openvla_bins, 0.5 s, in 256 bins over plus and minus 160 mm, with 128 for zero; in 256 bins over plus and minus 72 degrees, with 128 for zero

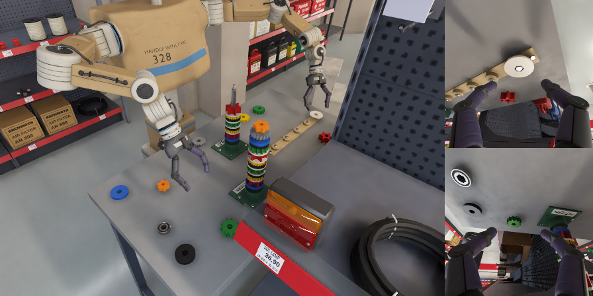R -78 88 855, 43 85 30, 59 -52 62, 74, tips 0 -45 146, 0 45 147. L 438 -192 1301, 12 97 20, 96 -16 22, 75, tips 0 46 146, 0 -46 147. Base. Camera 754, 1 -76 -65

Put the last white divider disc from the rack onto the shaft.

114 197 86 127 140 136 151 128 128 128 128 128 128 128 128 128 128 128 128 151 128 128 128 128 128 128 128 128 128
